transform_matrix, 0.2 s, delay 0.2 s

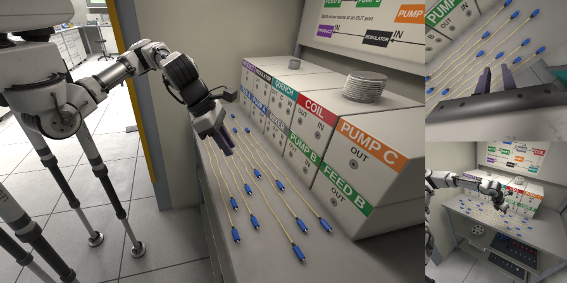R 726 66 142, 53 1 -85, 2 -100 0, 24. Base. Camera 794 -359 454, -21 80 -56, 97 26 0
matrix: 0.849 0.025 0.528 0.726 0.022 -1.000 0.012 0.066 0.528 0.002 -0.849 0.142; gripper: 0.024
base: 0.000 0.000 0.000

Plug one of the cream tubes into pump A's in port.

matrix: 0.848 0.025 0.530 0.725 0.022 -1.000 0.011 0.067 0.530 0.003 -0.848 0.143
base: 0.009 -0.001 -0.004
